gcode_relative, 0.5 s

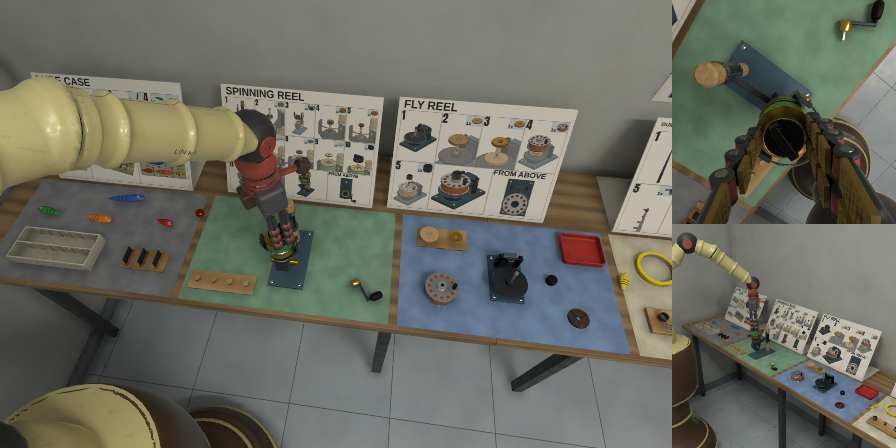R 418 -404 206, 0 -1 -100, -93 -37 0, 45. Base. Camera -58 -470 932, 54 -7 -84, -17 -99 -2

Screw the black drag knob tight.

G91 G1 X-0.2 Y-0.2 Z0.3 A0.2 B0.1 C0.4 S31.9
